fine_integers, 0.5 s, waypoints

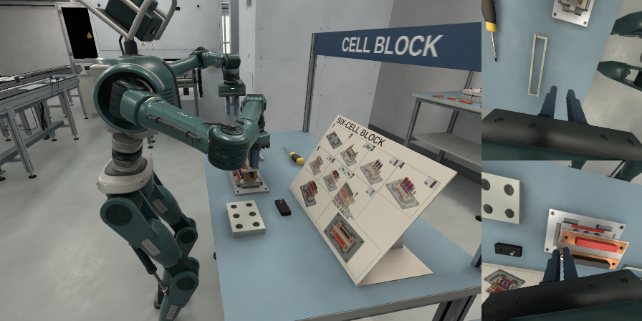R 399 -156 96, 0 0 -100, -41 91 0, 7. L 375 160 202, 0 0 -100, -100 0 0, 20. Base. Camera 208 -950 484, 16 89 -42, 98 -18 -1
39887,-15570,9646,6531,-30700,-7,740,37462,15996,20161,22226,-22203,12,2002,0,0,0

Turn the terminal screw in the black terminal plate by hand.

39974,-15679,9795,7026,-30587,-16,2240,37493,15963,20135,22213,-22204,0,2002,-6,6,-4
